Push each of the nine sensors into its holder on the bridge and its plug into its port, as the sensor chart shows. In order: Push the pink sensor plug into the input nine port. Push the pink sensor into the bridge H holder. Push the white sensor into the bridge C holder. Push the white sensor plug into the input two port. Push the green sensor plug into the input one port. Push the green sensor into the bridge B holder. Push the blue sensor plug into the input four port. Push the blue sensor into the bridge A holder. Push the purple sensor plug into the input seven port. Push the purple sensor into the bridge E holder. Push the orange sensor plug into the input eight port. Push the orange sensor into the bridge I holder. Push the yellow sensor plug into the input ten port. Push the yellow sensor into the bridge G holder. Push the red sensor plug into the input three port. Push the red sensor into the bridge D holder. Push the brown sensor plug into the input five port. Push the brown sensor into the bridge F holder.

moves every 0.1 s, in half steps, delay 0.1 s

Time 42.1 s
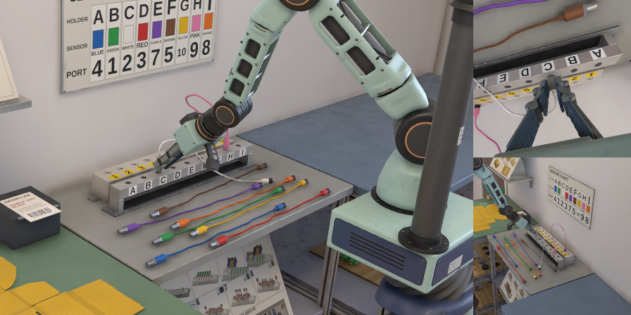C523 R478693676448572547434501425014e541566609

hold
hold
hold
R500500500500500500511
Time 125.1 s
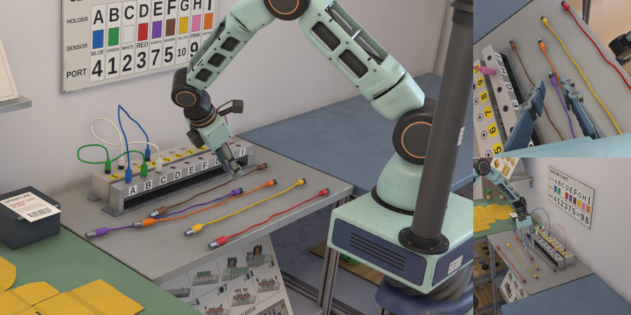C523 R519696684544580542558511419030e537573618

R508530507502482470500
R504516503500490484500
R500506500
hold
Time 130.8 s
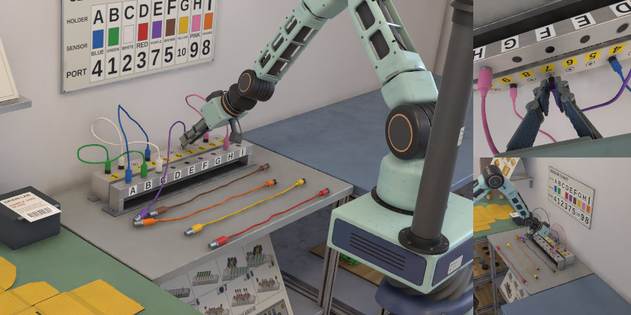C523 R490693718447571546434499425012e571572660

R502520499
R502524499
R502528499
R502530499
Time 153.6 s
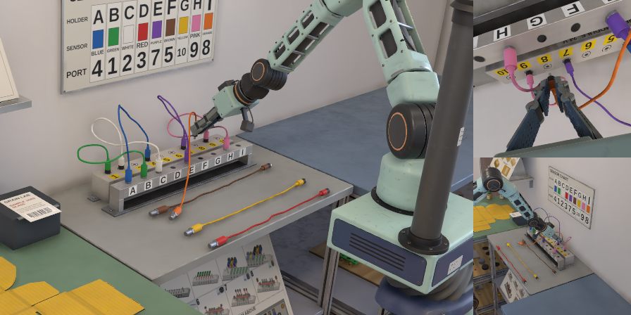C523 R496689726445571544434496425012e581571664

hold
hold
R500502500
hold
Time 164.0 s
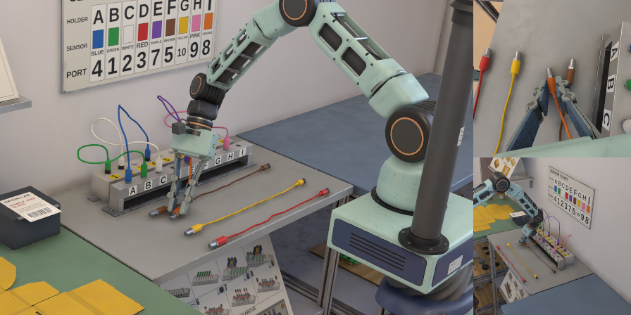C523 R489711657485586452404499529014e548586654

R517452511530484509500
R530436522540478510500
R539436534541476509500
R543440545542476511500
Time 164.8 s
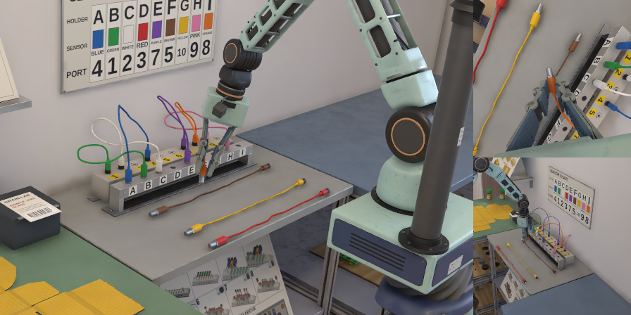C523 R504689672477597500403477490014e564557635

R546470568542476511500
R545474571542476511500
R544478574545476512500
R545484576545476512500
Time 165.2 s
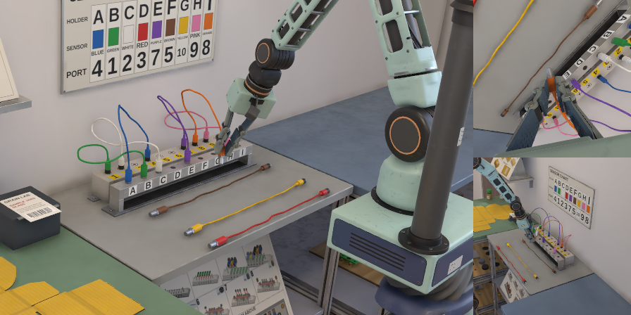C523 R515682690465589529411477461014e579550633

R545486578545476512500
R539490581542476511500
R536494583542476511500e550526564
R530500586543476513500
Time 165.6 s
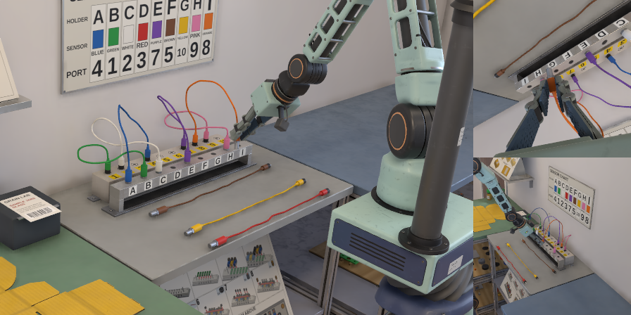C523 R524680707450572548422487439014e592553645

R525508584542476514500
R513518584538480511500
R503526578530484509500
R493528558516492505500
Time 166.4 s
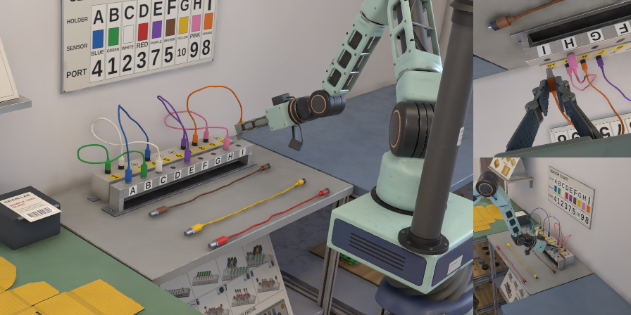C523 R525686730435550557434500425014e598571667

hold
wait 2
R501510497
R501518497497500499500
R501518497
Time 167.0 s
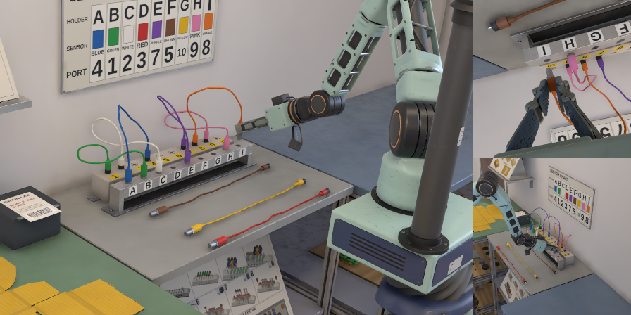C523 R525688729435551557434500425014e598572668

R500514500
R500512500
R500512500
R500512500
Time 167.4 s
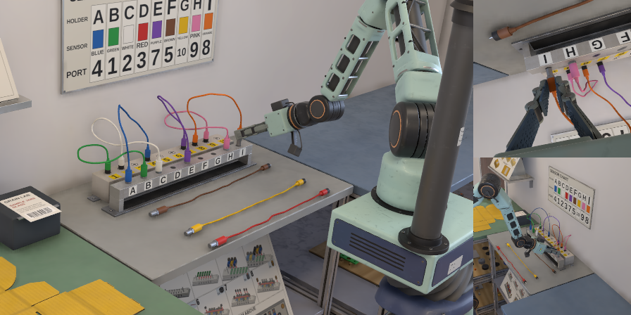C523 R525691729435551556434500425014e597574669

R500516500
R502518499
R502520499
R503520496
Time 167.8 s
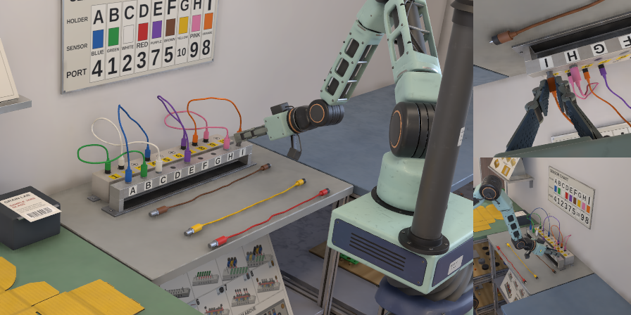C523 R525693729435551557434500425014e597576671

R503524496
R504528498
R502530499
R503524496
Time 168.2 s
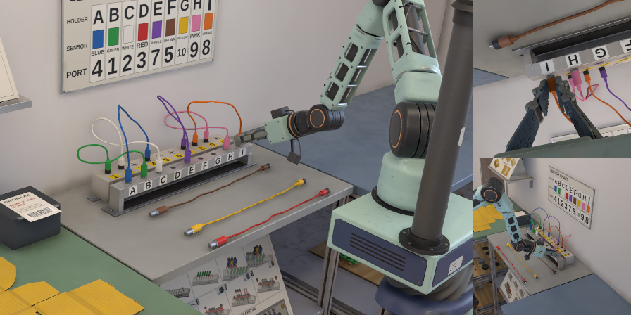C523 R525695729434549557434500425014e597578673

hold
R502516499
R502506499
R502500499
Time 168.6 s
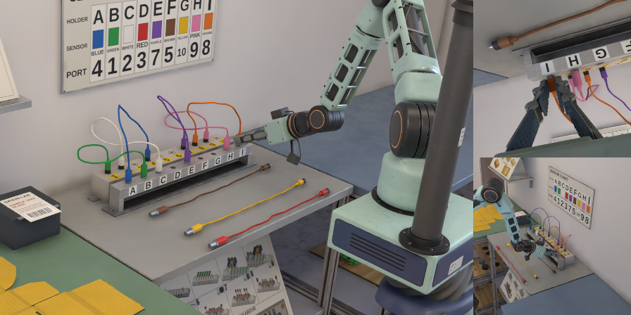C523 R525695730435550557434500425014e597578672

R501496497
hold
hold
hold
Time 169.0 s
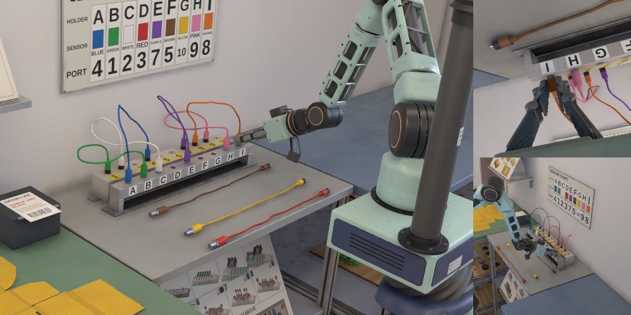C523 R525695730435551557434500425014e596577671

R500498500
hold
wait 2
R502500499500500500511
hold
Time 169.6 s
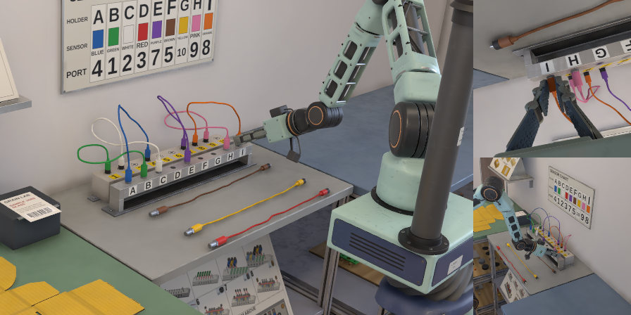C523 R525695730435552556434500425014e596577671

hold
R500500500
R503498496
R510490490
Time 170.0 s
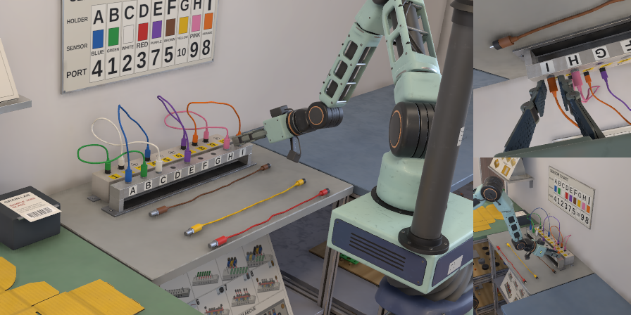C523 R525695729435551556434500425026e597576671

R522482481
R531474474
R537472467
R533472469
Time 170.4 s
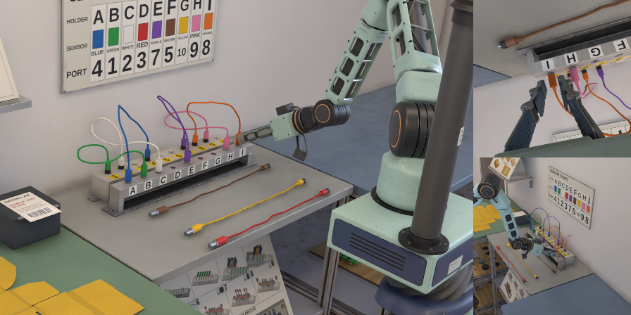C523 R529691726436551557434500425026e599572668

R526480477
R513490491
R504498498
hold
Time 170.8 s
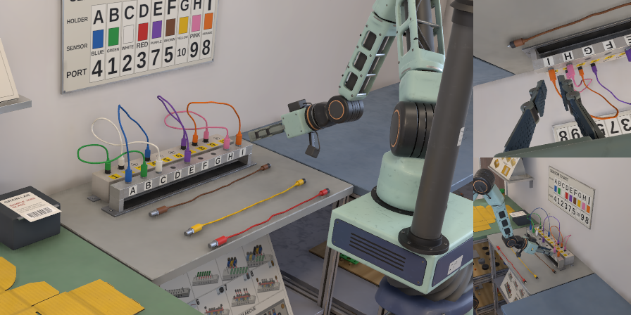C523 R535687721435551556434500425026e603567664

hold
R507496496501492486505
R516492491502484470500
R522490486504478461500
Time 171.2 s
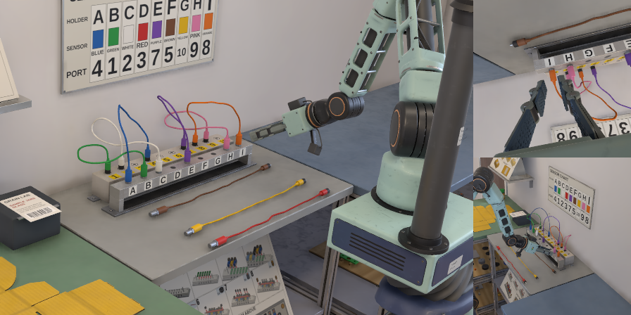C523 R536686720437556554437505422028e602565662

R526494486504476457500
R529500487502476453500
R527502487502476453500
R527504487503474455500
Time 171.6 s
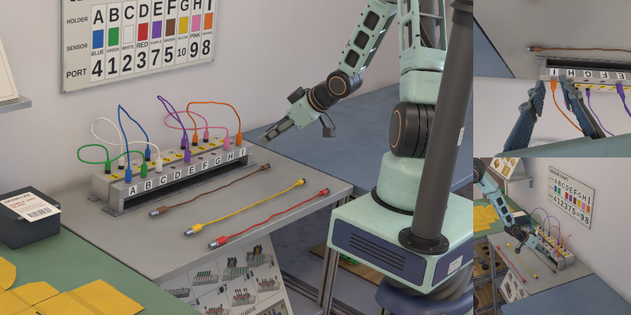C523 R542685717449573545458525413031e600557652

R526506488503474455500
R526508488502476453500
R526510488502476453500
R524510489503476455500
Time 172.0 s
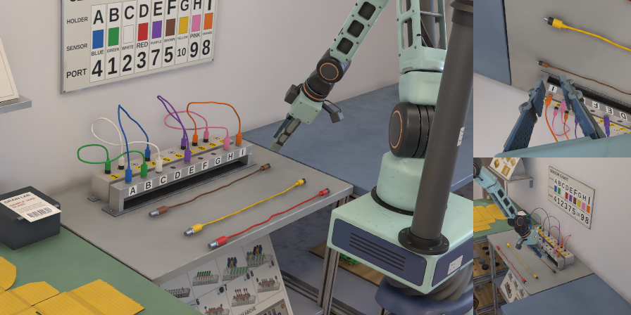C523 R548687714469587539486536408031e597553646

R524512489505476454500
R521514489505476454500
R520514487503476455500
R521516489503476455500
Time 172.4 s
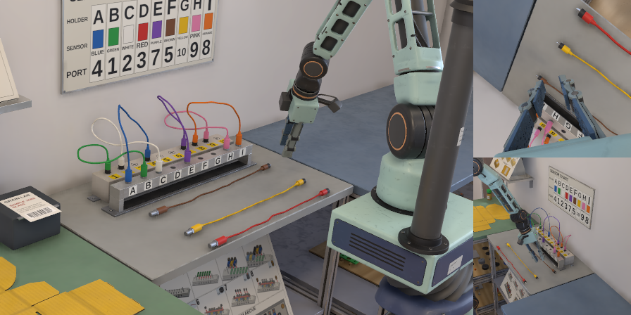C523 R554690712495592538521538410031e587553644

R520518491503476455500
R518520488503476455500
R518520488505474454500
R517522489505474454500
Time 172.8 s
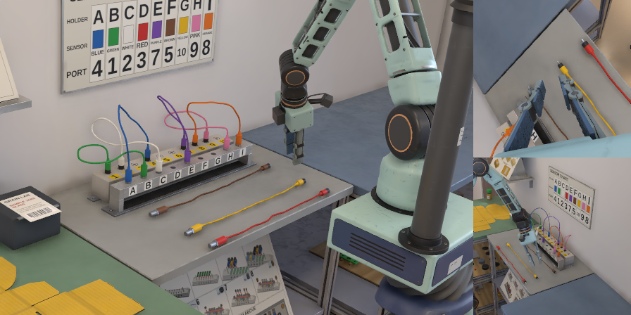C523 R558694709519589542550528418031e577557645

R516524491503476455500
R512526493503476455500
R510526493505476454500
R505522493504480461500
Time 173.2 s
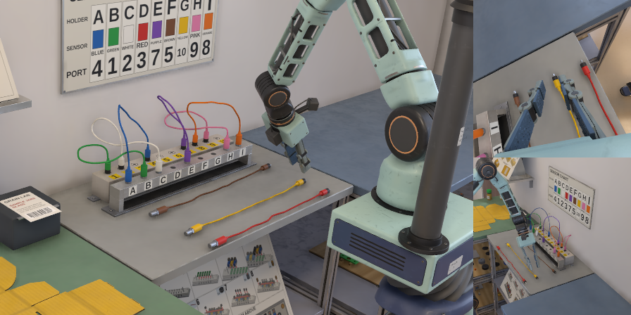C523 R561699708537579548569512428031e567563648

R500518496503484471500
R502510499500492484500
hold
R500500500
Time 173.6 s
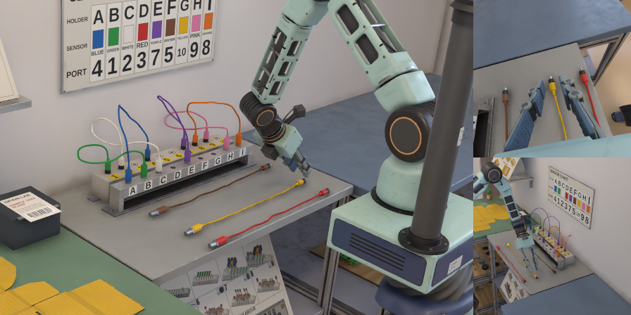C523 R561702707546571554576499436031e557571649

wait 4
R501502497
hold
hold
hold
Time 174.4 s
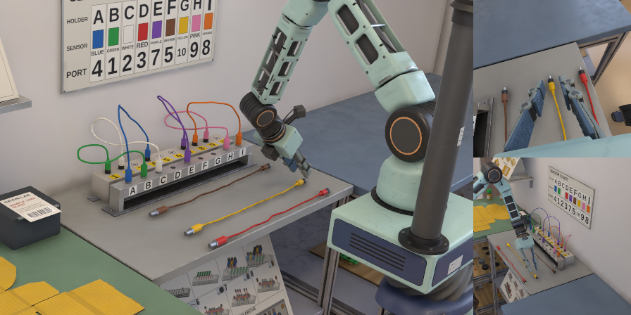C523 R561702707546571554576500435031e557571649

R501514511502498499491
R503528519
R504532516
R504528512
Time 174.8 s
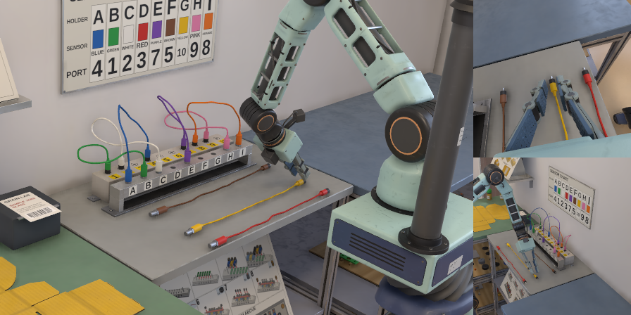C523 R562707710546571554577500436022e555575651

R501522506
R501518502
R500512500
R500508500
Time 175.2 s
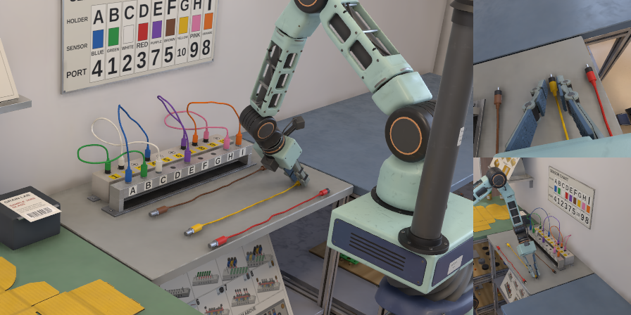C523 R562711710546571554577500436022e554578653

hold
hold
R500502500500498500478
hold
hold
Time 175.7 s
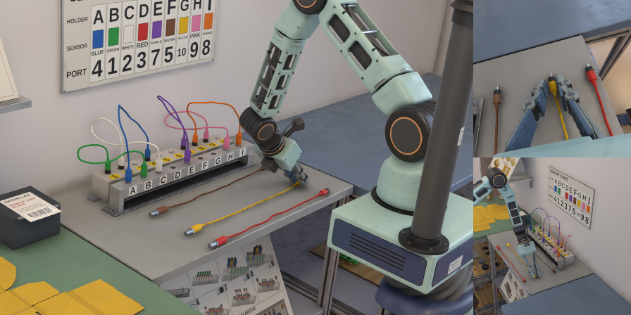C523 R562711710545570555577500436020e553579653

hold
hold
hold
hold
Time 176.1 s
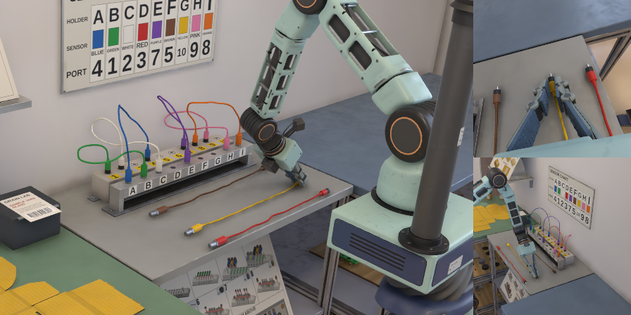C523 R562711710545570555577500437012e553579653

hold
R499478503491512521500
R502452508482522542500
R502432517477528554500
R494426526476530561500
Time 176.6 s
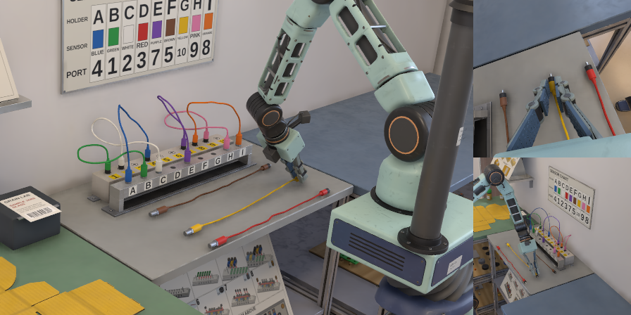C523 R562705711535583544569509428012e570566653

R484426534476530561500
R481430540474530562500
R475438543474530562500e641500526
R468442547475532563500e638520532
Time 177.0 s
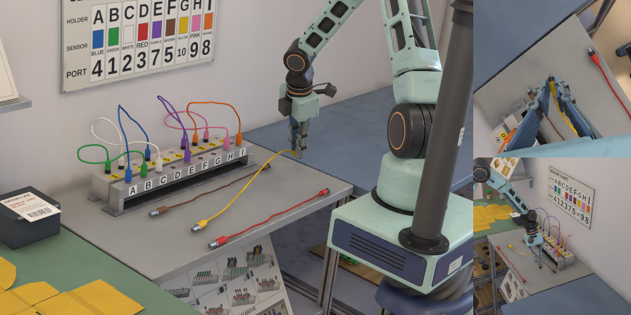C523 R558689718502597523544520412012e600559655

R463448549473532564500
R457454551474532566500
R451462552474532566500
R447470549476530565500
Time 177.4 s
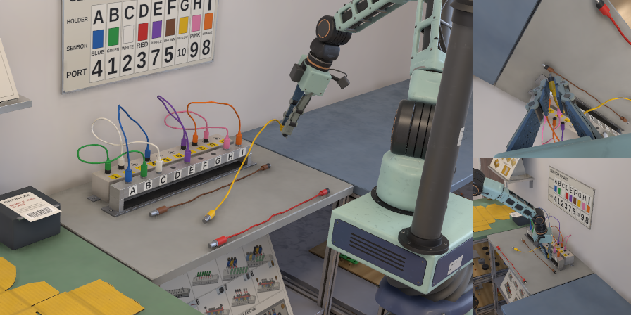C523 R551680727466594510516516403012e619566661

R442478547480528556500
R436486546484524545500
R429498541490514528500
R424510536
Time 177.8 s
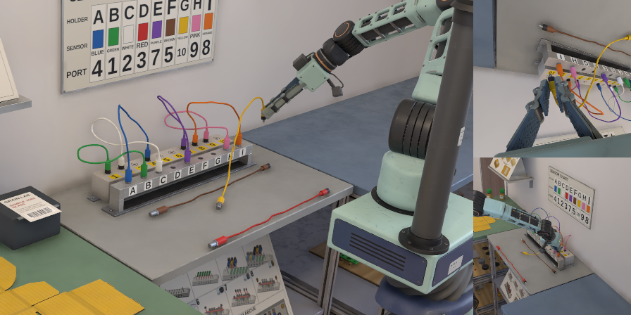C523 R538675737433574507492502400012e633583671

R423522526
R425534518
R432544509
R437548502
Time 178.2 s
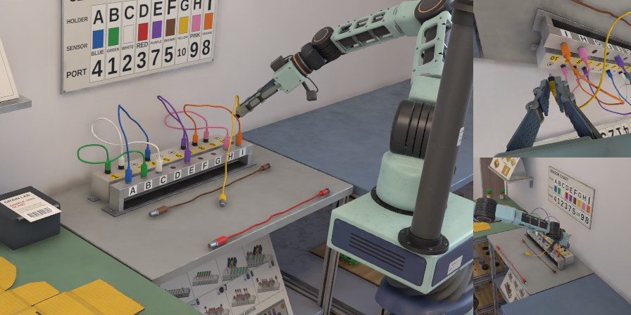C523 R522679744430571507490499401012e623592679

R453542498
R469530497
R485516497
hold
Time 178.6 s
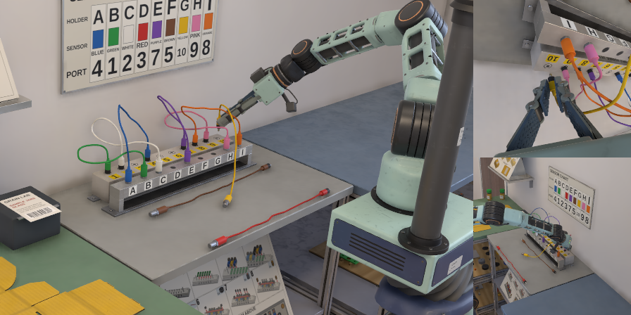C523 R511688744430571507490500401012e615598682

hold
hold
hold
hold
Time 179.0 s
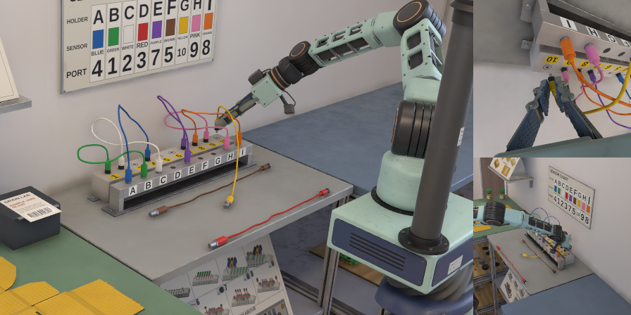C523 R511689743430571507489500401012e614598683

hold
hold
hold
hold
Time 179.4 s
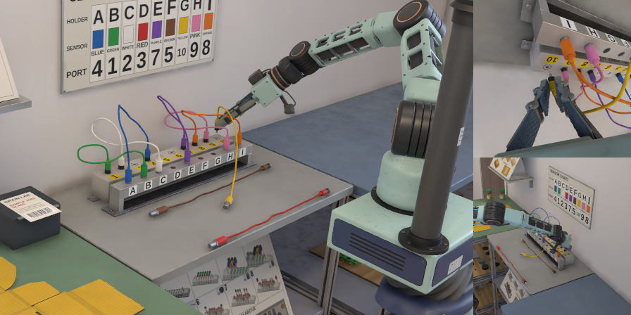C523 R511689743430571507489500401012e614598683

hold
R501502502
R502510504
R503518505
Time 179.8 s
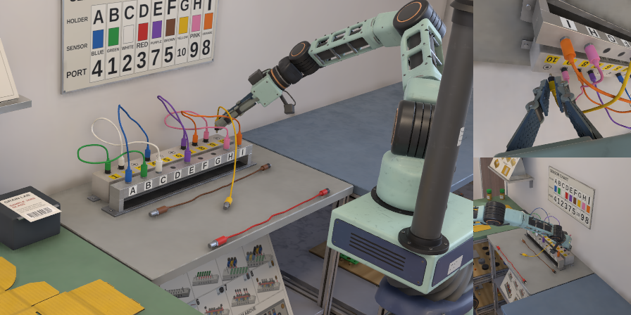C523 R511689744430571507489500401012e614599683

R503518505
R502514504
R500512500
R500512500
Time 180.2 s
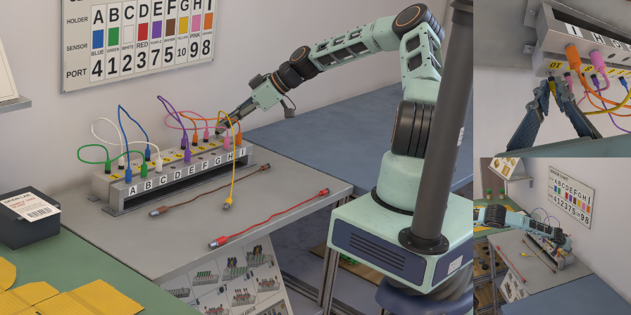C523 R511692744430571507490500401012e614601684

R500512500
R502516499
R502520499
R502524499
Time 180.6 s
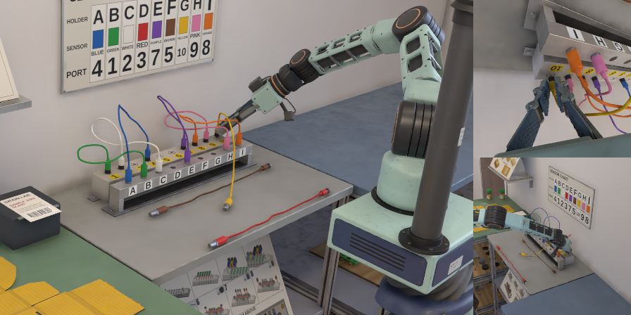C523 R511694744429570508489500401012e615603684

R502528499
R502532499
R502526499
R503524501
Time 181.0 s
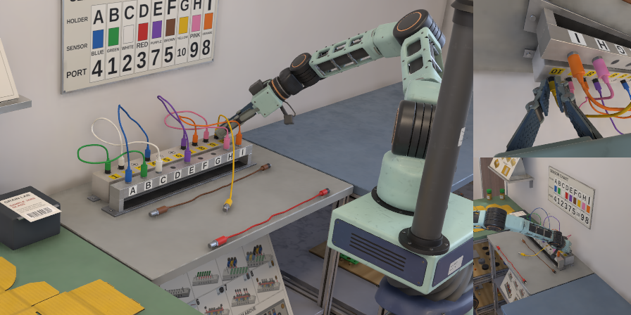C523 R511695744429570508489500401012e615604685

R500516500
R500508500
R500502500
R500498500499500498500
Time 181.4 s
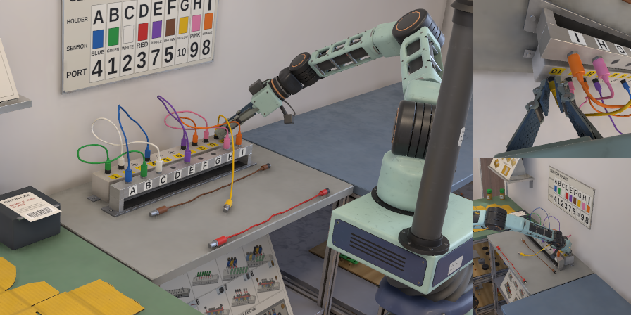C523 R511695744429570508489500401012e615604684

R500496500
hold
hold
hold
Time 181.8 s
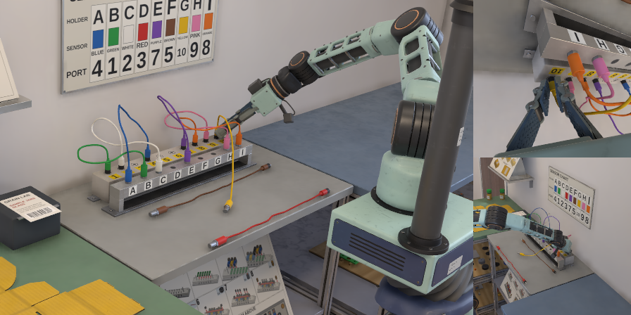C523 R511695744430571507489500401012e614603684

hold
hold
hold
R500500500500500500500
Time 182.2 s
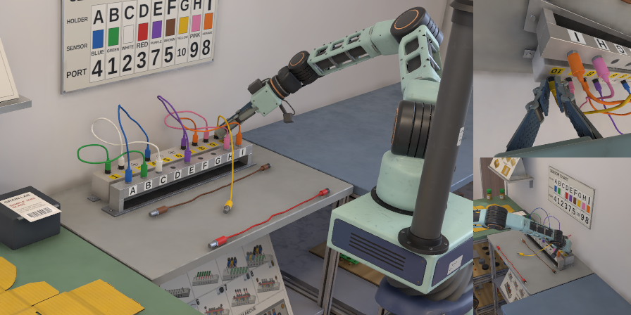C523 R511695744430571507489500401012e614603684

hold
hold
hold
R500500500500500500511
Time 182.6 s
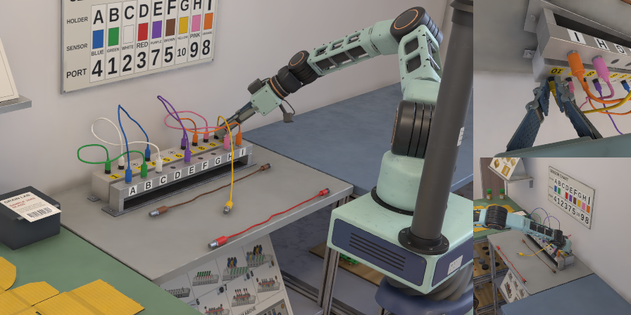C523 R511695744430571507490500401012e614603684

hold
hold
hold
R502496499
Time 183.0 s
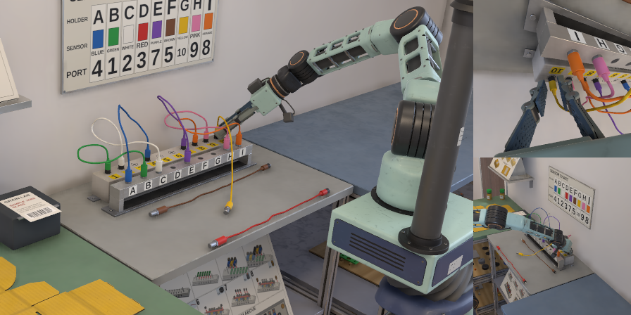C523 R511695744430571507490500401024e614603684

R502482499
R504466500
R515450499
R530440497
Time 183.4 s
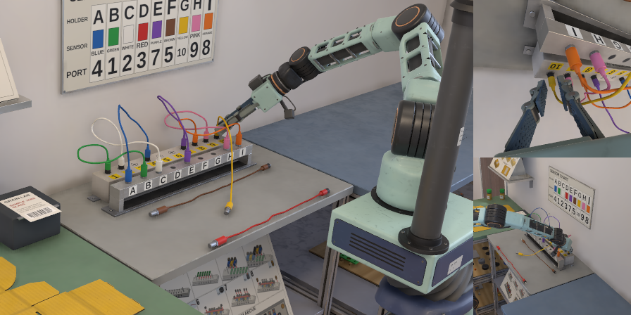C523 R512690744430571507489500401024e615598682

R549432494501500502500
R566428492
R573424492498500501500
R567432493
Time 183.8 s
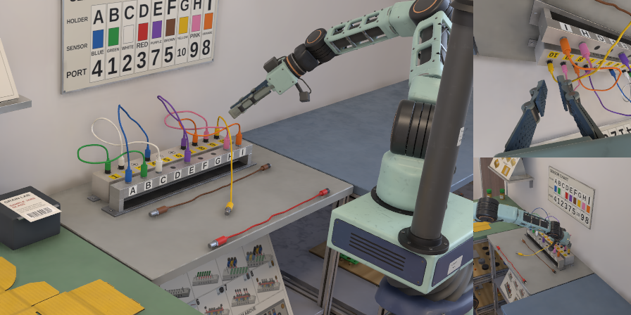C523 R521677743430571508489500401024e623590678

R537462496
hold
R498502501
hold
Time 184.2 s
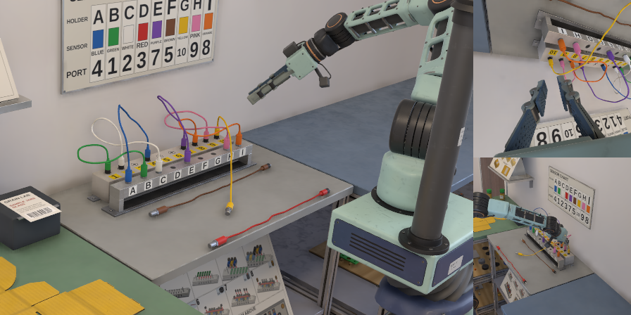C523 R530668742430571508489500401024e629584673

hold
hold
hold
hold
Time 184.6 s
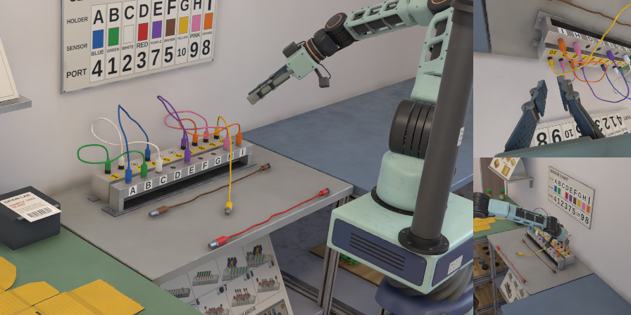C523 R530668742430571507489499401024e629584673

hold
hold
hold
hold
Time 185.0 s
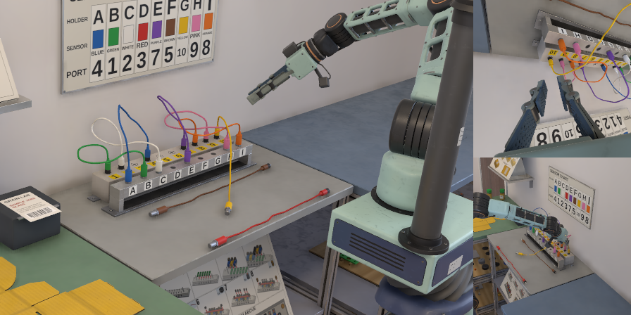C523 R530668742430571507489499401024e629584673

hold
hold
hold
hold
